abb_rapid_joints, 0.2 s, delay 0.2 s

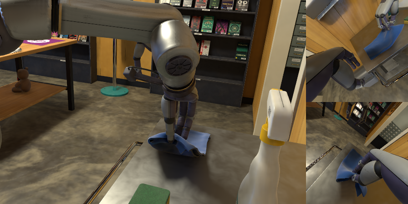R joints -9 51 49 13 64 -62, 648 -128 948, 0 1 -100, 43 90 1, 3, tips 17 39 138, 23 58 139, 5 59 138, -12 53 134. L joints -15 30 86 -18 34 -5, 612 164 1006, 0 1 -100, -90 43 0, 44, tips 17 -21 137, 25 -81 138, 5 -82 138, -15 -82 134. Camera 530 -698 1248, 11 93 -36, 99 -9 6
T_ROB_R: MoveAbsJ [-9.0,50.6,48.8,13.2,64.1,-62.4], vmax, fine, tool0;
T_ROB_R: g_MoveTo 3.3;
T_ROB_R: Set_thumb [16.7,38.7,137.8];
T_ROB_R: Set_index [23.0,57.9,138.9];
T_ROB_R: Set_middle [5.5,59.1,138.1];
T_ROB_R: Set_ring [-11.9,53.1,134.2];
T_ROB_L: MoveAbsJ [-14.8,29.8,85.6,-18.0,34.3,-4.9], vmax, fine, tool0;
T_ROB_L: g_MoveTo 44.1;
T_ROB_L: Set_thumb [16.7,-21.0,136.9];
T_ROB_L: Set_index [25.2,-81.4,138.1];
T_ROB_L: Set_middle [5.5,-81.8,137.7];
T_ROB_L: Set_ring [-14.6,-82.3,133.7];

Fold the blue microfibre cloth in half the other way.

T_ROB_R: MoveAbsJ [-9.6,51.1,46.8,12.7,65.6,-61.3], vmax, fine, tool0;
T_ROB_R: g_MoveTo 0.0;
T_ROB_R: Set_thumb [20.6,75.7,120.8];
T_ROB_R: Set_index [21.0,35.1,128.9];
T_ROB_R: Set_middle [5.5,47.7,132.4];
T_ROB_R: Set_ring [-12.0,53.3,134.1];
T_ROB_L: MoveAbsJ [-14.8,29.8,85.6,-17.9,34.3,-5.0], vmax, fine, tool0;
T_ROB_L: g_MoveTo 43.9;
T_ROB_L: Set_thumb [16.7,-21.1,136.9];
T_ROB_L: Set_index [24.8,-81.4,138.1];
T_ROB_L: Set_middle [5.5,-81.7,137.7];
T_ROB_L: Set_ring [-14.1,-81.5,134.0];
